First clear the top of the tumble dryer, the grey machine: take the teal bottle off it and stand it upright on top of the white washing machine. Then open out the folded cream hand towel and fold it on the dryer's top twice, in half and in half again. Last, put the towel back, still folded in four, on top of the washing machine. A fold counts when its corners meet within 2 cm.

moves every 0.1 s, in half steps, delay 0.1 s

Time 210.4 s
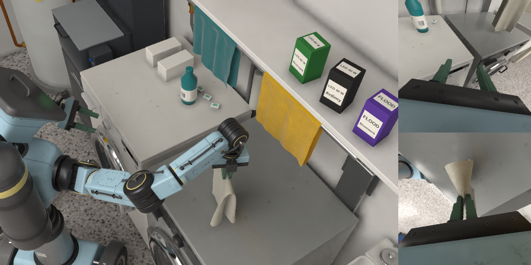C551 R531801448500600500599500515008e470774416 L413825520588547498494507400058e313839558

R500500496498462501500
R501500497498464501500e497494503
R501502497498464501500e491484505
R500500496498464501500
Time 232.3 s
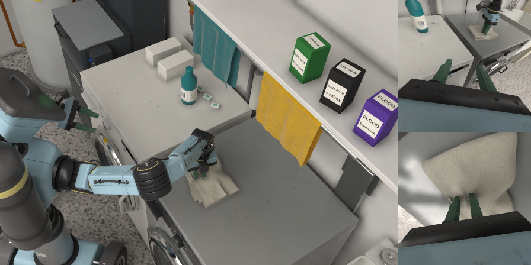C551 R512855485501600500595499532017e475773426 L413825520588547498494507400058e313839558

R500504500501500502491
R502506499500500500494
hold
R500506500
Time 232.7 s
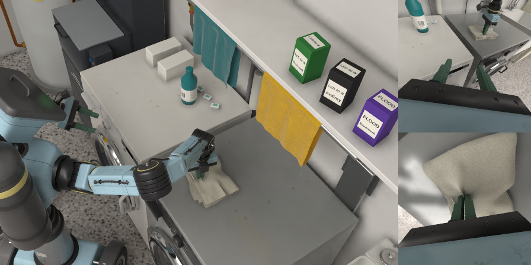C551 R512855485500600501595500532005e475773426 L413825520588547498494507400058e313839558

hold
R500506500
hold
hold
hold
R500508500
hold
R500506500
hold
hold
hold
hold
hold
hold
hold
hold
hold
hold
hold
hold
R500508500
hold
R500506500
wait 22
R498494501
R496486501498502501500
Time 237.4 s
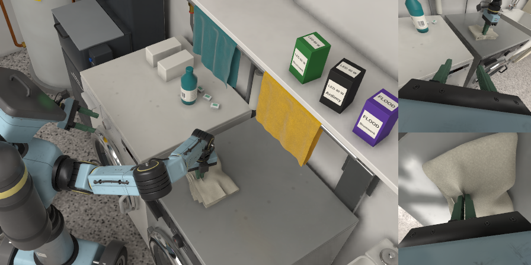C551 R512855485500600501595499532005e475773426 L413825520588547498494507400058e313839558

R497482503498504501500
R497482503
R498488501
hold
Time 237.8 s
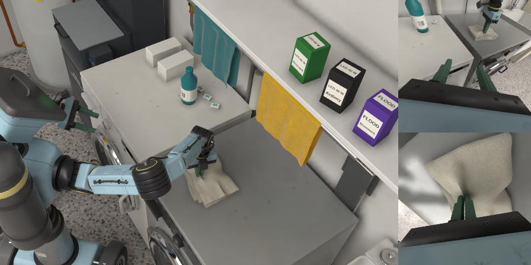C551 R511852486500600500595500530005e474772426 L413825520588547498494507400058e313839558

hold
hold
R504508500501498502500
R508516499501496502528
hold
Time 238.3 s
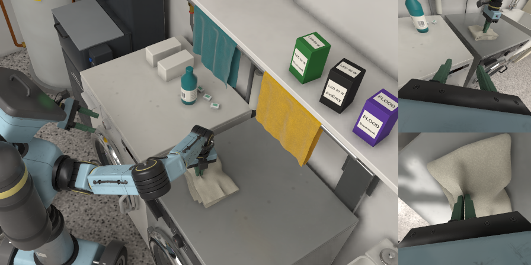C551 R511851486500600500595500531005e474773426 L413825520588547498494507400058e313839558

hold
R500500500
hold
hold
hold
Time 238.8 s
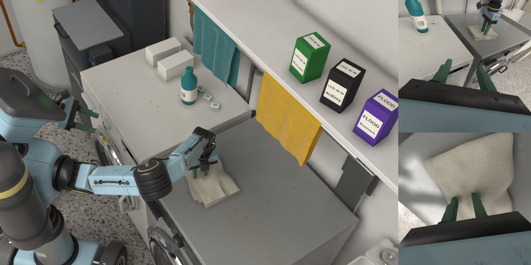C551 R512853485499600500595501532033e475773426 L413825520588547498494507400058e313839558

R501506497
R501510497501500497500
R500508500
hold
hold
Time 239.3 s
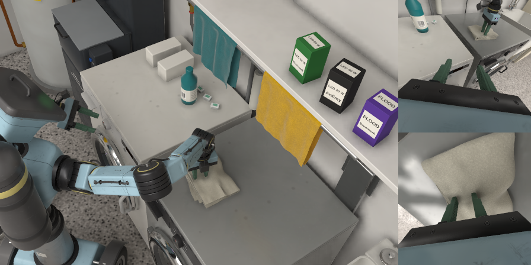C551 R512855485500600501595499532033e475774425 L413825520588547498494507400058e313839558

hold
R500504500
hold
R500506500
hold
hold
R500506500
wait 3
R500504500500500500490
R500506500500500500490
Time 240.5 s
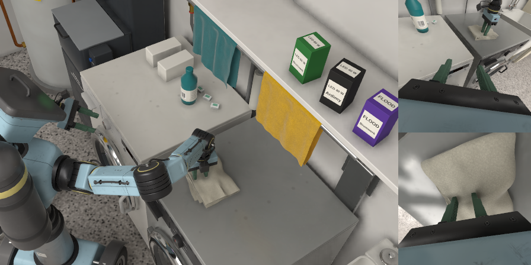C551 R512855485501600501595499532033e475774426 L413825520588547498494507400058e313839558

R500506500498500501490
R500506500499500503490
R500506500501500502490
R499506498500500500493
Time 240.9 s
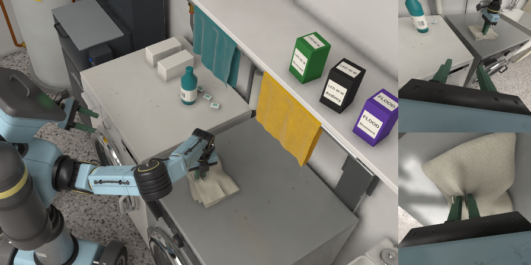C551 R512855485501600500595499532015e475774426 L413825520588547498494507400058e313839558

R497506499500500500494
hold
hold
hold
hold
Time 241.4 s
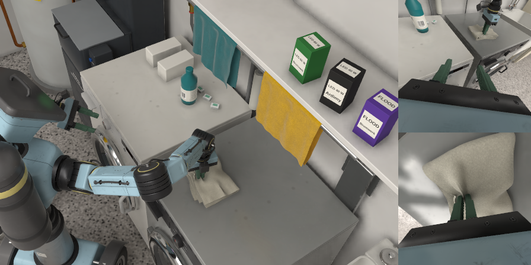C551 R512855485501600501595499532007e475774425 L413825520588547498494507400058e313839558

hold
hold
hold
hold
R500508500
hold
R500506500
hold
hold
hold
hold
hold
hold
hold
hold
R499508498
hold
R500506500
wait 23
R496492501498502501500
R493484505498504501500
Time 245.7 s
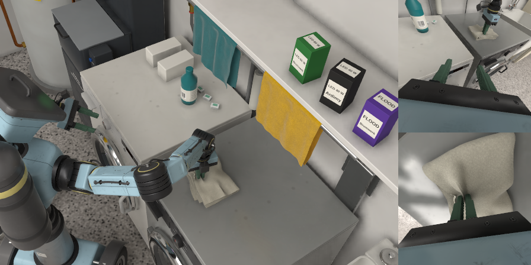C551 R512855485500600501595499532007e475774425 L413825520588547498494507400058e313839558

R489480506499504503500
R491478505499504503500
hold
R498496501
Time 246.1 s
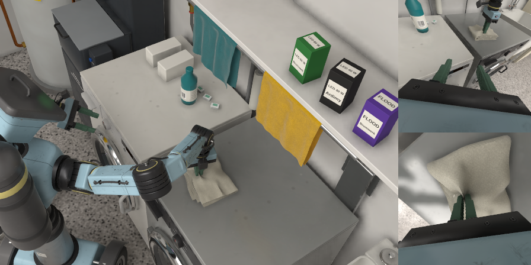C551 R511851486499600499596501529006e474773426 L413825520588547498494507400058e313839558

hold
R500498500
R501496502
R496488508502502499500
R493480515501504497500
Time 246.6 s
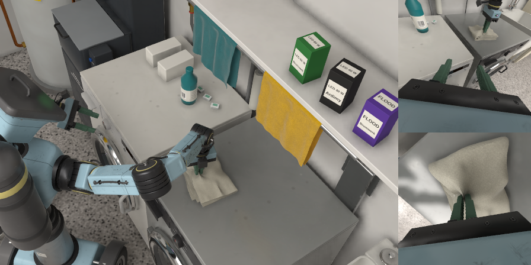C551 R510850486499600499596501529006e474772426 L413825520588547498494507400058e313839558

R488478524501504497500
R486482531500506500500
R486490531500506500500
R488496526500504500500
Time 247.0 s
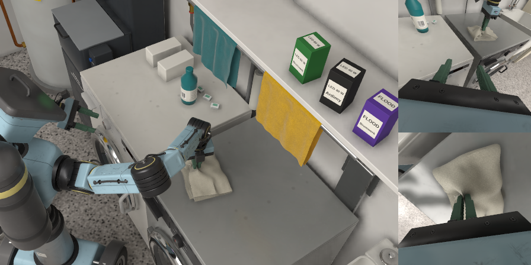C551 R508846491500600500597500526006e474771428 L413825520588547498494507400058e313839558

R493498515
hold
R500500500
hold
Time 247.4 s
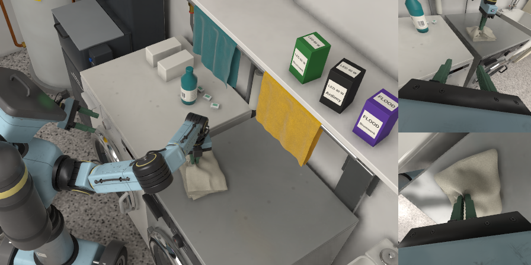C551 R507845495501600500597499524006e475771430 L413825520588547498494507400058e313839558

R498502501500502500500
R494510502500504500500
R489520506501504502500e501498508
R489526504
R492528501500502500500
